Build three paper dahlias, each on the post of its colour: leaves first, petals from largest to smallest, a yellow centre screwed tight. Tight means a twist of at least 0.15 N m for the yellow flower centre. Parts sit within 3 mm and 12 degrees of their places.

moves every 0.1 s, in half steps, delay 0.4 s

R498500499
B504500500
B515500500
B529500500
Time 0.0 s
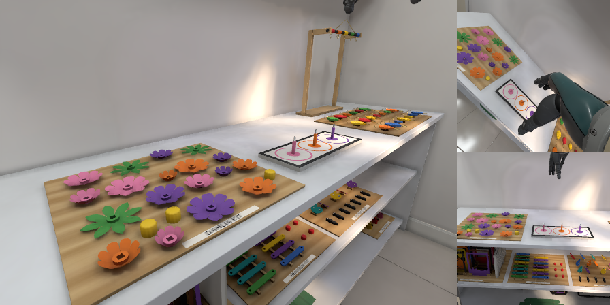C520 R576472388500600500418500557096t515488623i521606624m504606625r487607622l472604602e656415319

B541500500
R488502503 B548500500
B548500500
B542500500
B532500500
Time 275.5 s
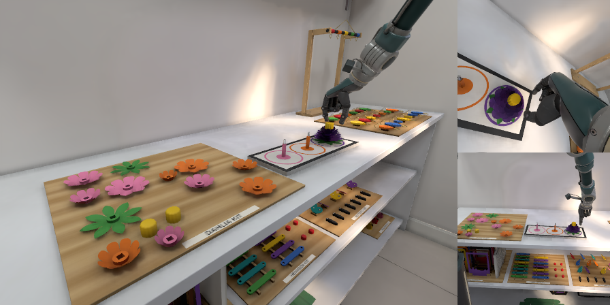C520 R586544445501600499449502586026t515518625i515575626m506543574r490540566l479539559e608433371

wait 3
Rt500497500i500505500m500500504
Rt500487501i502514501m499502520
Rt500477500i504521500m499522542
Rt500477499i506524498m500555545
Rt500481498i506516498m501554530
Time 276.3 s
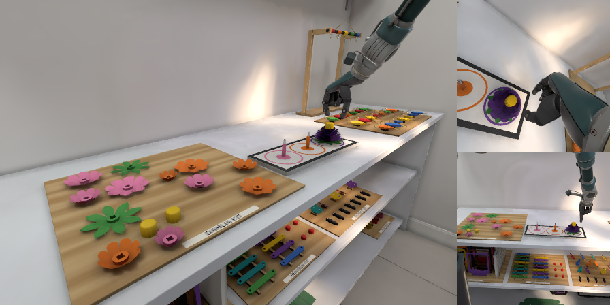C520 R586541445501600499450502586026t515518625i515575626m506543574r490540566l479539559e609432370

Ri505509498m501541509
Rm501518500
hold
R498496495500502500500t500505501i500495501m500498499
R485498484500510500500t500510501i500489501m500490500
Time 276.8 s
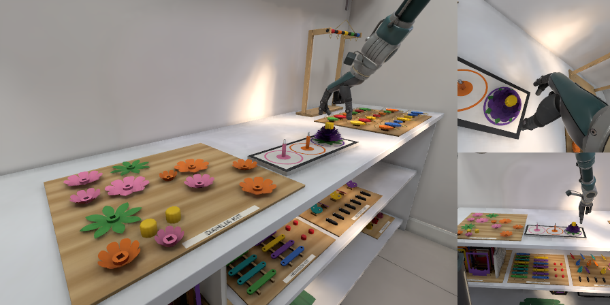C520 R586541445501600499450502586094t515490624i522604625m506594626r490540566l479539559e609432370

R469498471502518501500t500515501i500484501m500488500
R461498465502522501500t500514500i500487500m500487500
R463498466502522501500t500512500i500488500m500488500
R475500478502516501500t500513500i500488500m500488500
Rt500514500i500488500m500488500
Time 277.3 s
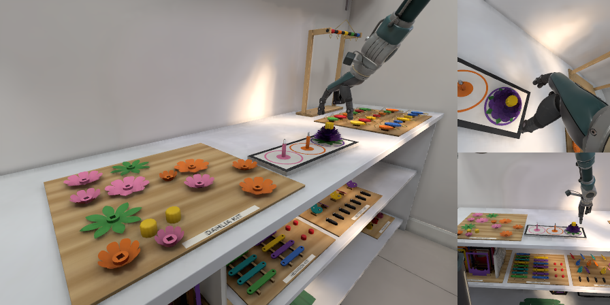C520 R585541444501600499452502588093t515493624i524600625m506601625r490540566l479539559e609431370

Rt500506500i500495500m500488500
Rt500503500i500495500m500495500
Rt500502500m500496500
Rt500503500i500497500
Rt500501500i500499500
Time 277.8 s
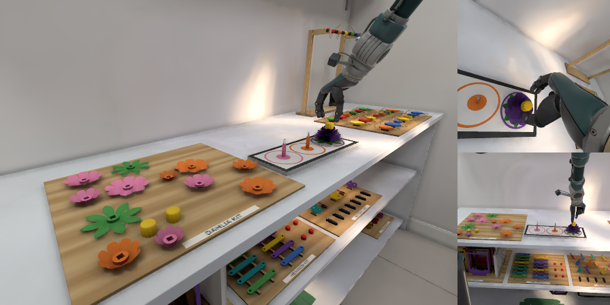C520 R578541438500600500466500594047t515516624i524577625m506580625r490540566l479539559e609427370

R498498499t500506499i500497499m500496499r500500498l500500498
Rt500501500i500499500m500499500r500500501l501500500
Rt500505500i500498500m500498500r500500499l500500499
Rt500498501i500501501m500502501r500500501l500500501
Rt500499500m500501500
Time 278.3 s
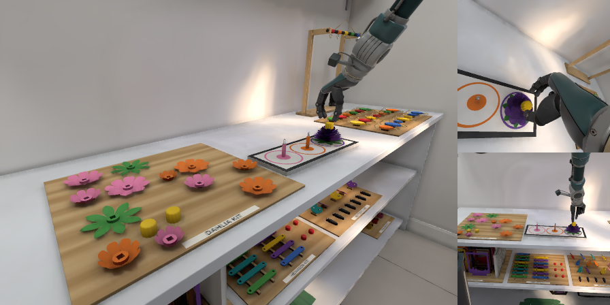C520 R578541438500600500466500594039t515520624i524573625m506573625r490540565l479539559e609427370

R499500497
R502502495
R503506493
R505506494
R504506495500498500500
R502506496
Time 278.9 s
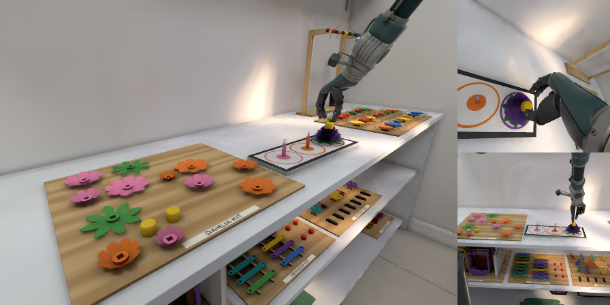C520 R578542438500600500466500594037t515521624i524573626m506573625r490540566l479539559e609428370

R499506497
R498504499
R498504499
R499506497
R499506497
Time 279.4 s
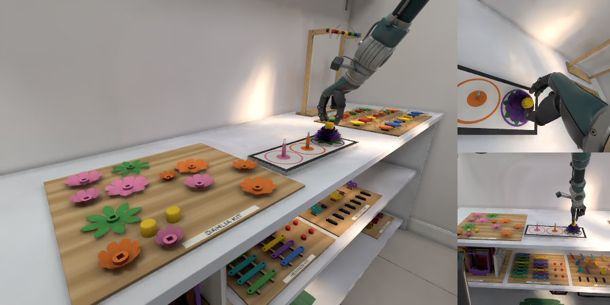C520 R580544437500600500465500594038t515521624i524573626m506573625r490540566l479539559e610430369

hold
R497500497
hold
hold
hold
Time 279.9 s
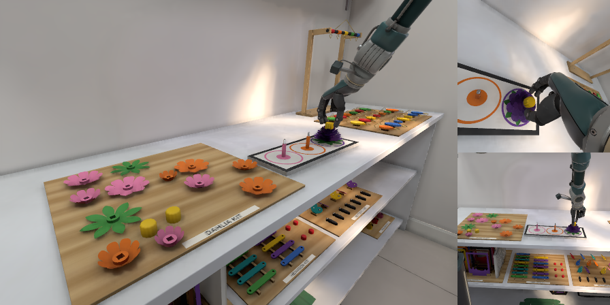C520 R580546437500600500465500594038t515521624i524573626m506573625r490540566l479539559e610432369

Rt500504500i500494499m500496500
Rt500505500m500495500
Ri500494500
Rt500504500i500496500m500495500
Rt500503500i500496500m500495500
Rt500503500i500495500m500495500
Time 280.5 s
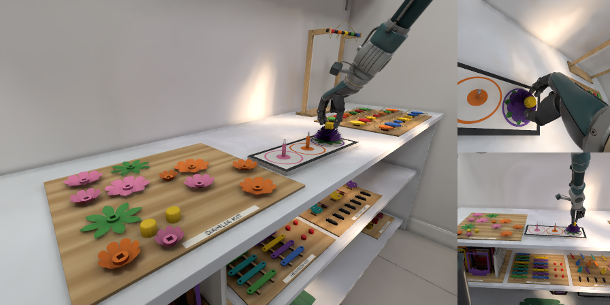C520 R580547437500600500465500594036t515521624i524572626m506572625r490540566l479539559e610432369

Rt500504500m500495500
Rt500504500i500501500m500501500
R499498497t500502499i499498499m500499499
Rt500507498i499495499m500496498r500500499l500500499
Rt501511497i499492498m500492497r500500497l501500497
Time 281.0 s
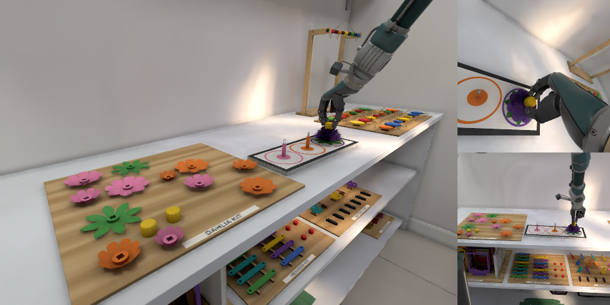C520 R580547437500600500465500594022t515528624i524564626m506564625r490540566l479539559e610432370

Rt501513497i499492498
Rr500500497
R499496497500502500500t501513496r500500497l500500498
R499498497500506500500l500500498
R499498497500514500500r500500497l500500498
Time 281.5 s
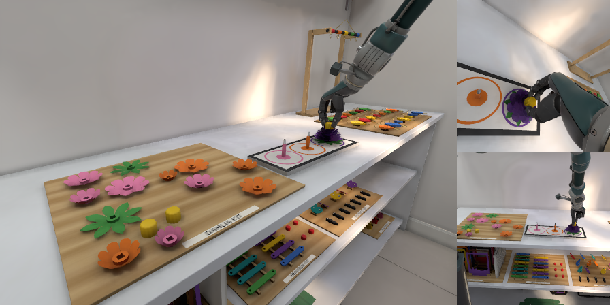C520 R580547437500600500465500594019t515529624i524563625m506563625r490540564l479539558e610433370

R499498497500524500500r500500497l500501498
R498498499500532500500
R498498499501534498500m499493498r500501498l500501498
R499500497501534498500
R501500498500534500500
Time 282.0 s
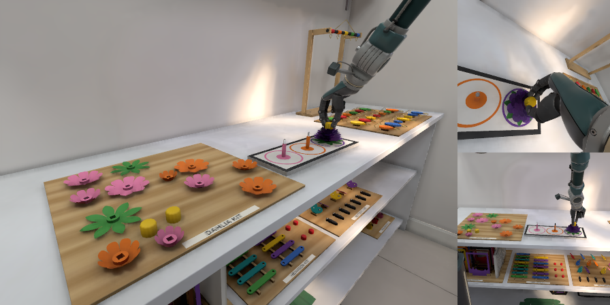C520 R580547437500600500475500597018t515530624i524562625m507563625r490540559l479539554e608431371

R501502498500534500500r499501499l500501499
R501502498500534500500
R501500498500534500500
R501500498500534500500m500494498r500501499l500501499
R501502498501534498500
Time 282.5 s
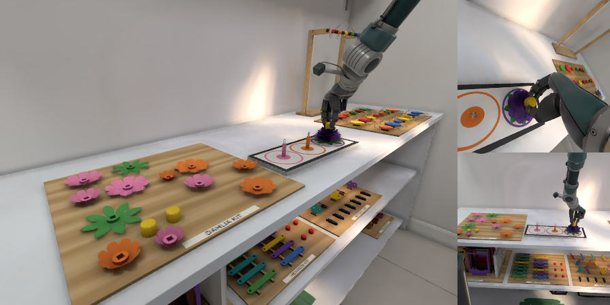C520 R580547437500600500503500600018t515529624i524562625m506563625r490541558l479540552e607431372

R501500498501534498500
R501500498500534500500
R501502498500534500500
R501500498500534500500
R501500498500534500500
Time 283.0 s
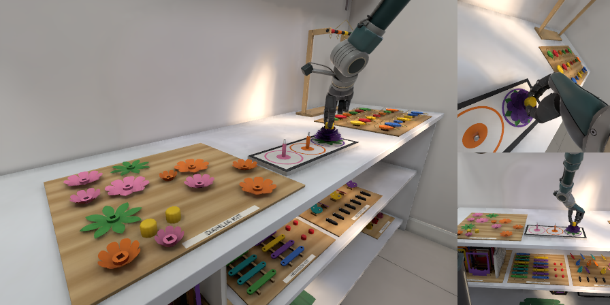C520 R580547437500600500534499594018t515529624i524562625m506562625r490542556l478542551e604433374

R502500496500534500500
R502500496500532500500
R501500498500530500500
R499500497500522500500
R499500497500512500500
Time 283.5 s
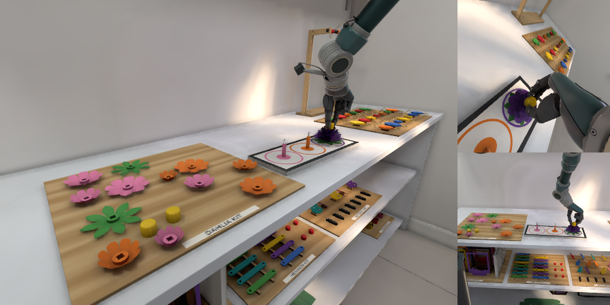C520 R580547437500600500564500577018t515529624i524562625m506563625r490542556l478542551e600436377

hold
R499500497500502500500
hold
hold
R501500498500500500500
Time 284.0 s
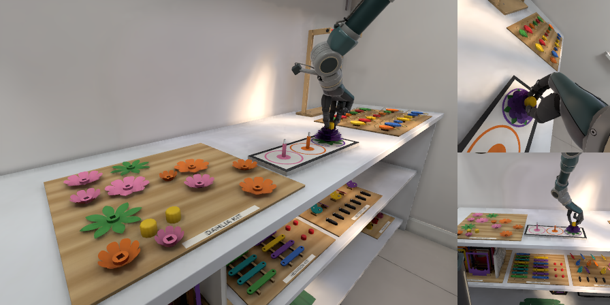C520 R580547437500600500576500565018t515529624i524562625m506563625r490542556l478542551e598437378

R501500498500504500500
R499500497500512500500
R499502497500520500500
R501500498500526500500
R499500497500530500500
R499500497500532500500
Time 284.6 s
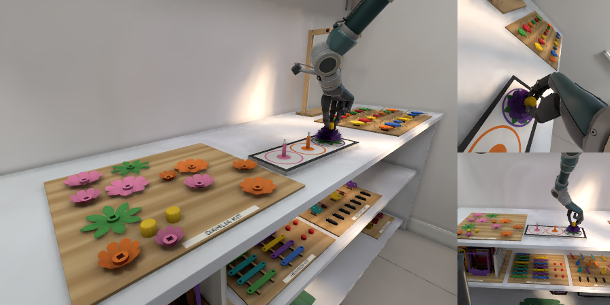C520 R580547437500600500578500562018t515529624i524562625m506563625r490542556l478542551e597438379

R499500497500530500500
R499500497500530500500
R499500497500530500500
R502500496500530500500
R500500496502530501500
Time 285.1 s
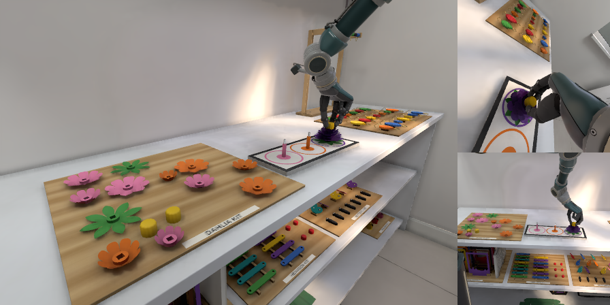C520 R580547437500600500592500540018t515529624i524562625m506563625r490542556l478542551e593440381

R500500496502532501500
R499500497500532500500
R499500497500530500500
R499500497500530500500
R499500497500526500500
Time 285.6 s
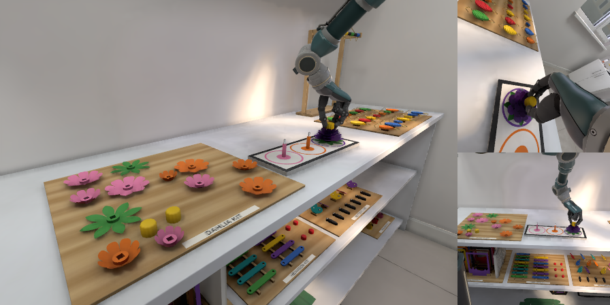C520 R580547437500600500599500516018t515530624i524562625m506563625r490542556l478542551e590442383

R499500497500520500500
R499500497500512500500
hold
hold
Rt501507499i499496499m500496499
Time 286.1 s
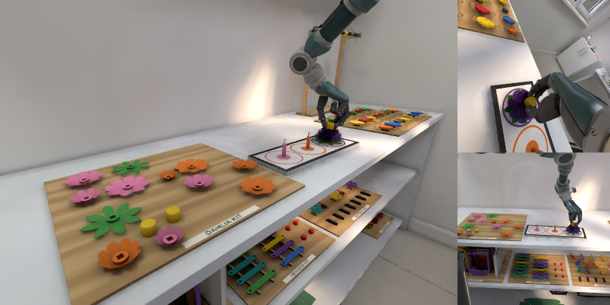C520 R580547437500600500599500487018t515530624i524562625m506563625r490542556l478542551e585445385

Rt500501500i500499500m500499500
Rt500499500i500501500m500501500
Rt500499500i500502500m500502500
Rt500498500i500502500m500502500
Rt500497500i500502500m500502500
R502498496t500495500i500506500m500506500r500499502l500499502
Ri499507499r500499504l500499503
Ri499504500l500498503
